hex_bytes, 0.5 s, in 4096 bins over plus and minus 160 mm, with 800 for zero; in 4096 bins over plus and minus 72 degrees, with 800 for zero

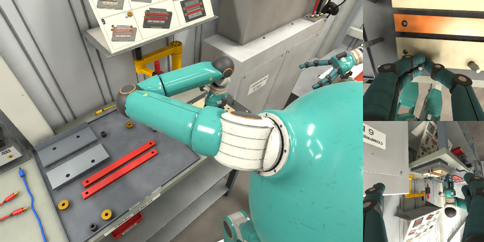R 526 532 728, -83 56 2, -2 0 -100, 126, tips 0 -75 146, 12 74 147, -12 74 147. L 120 624 571, -4 100 -4, 78 6 63, 0, tips 0 9 145, 12 -6 146, -12 -7 146. Base. Camera 683, 0 74 67, 100 0 0

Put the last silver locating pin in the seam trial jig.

800800800800800800000800800800800800800800800800800800800800800800CD78008D1827800713825800712827800800800
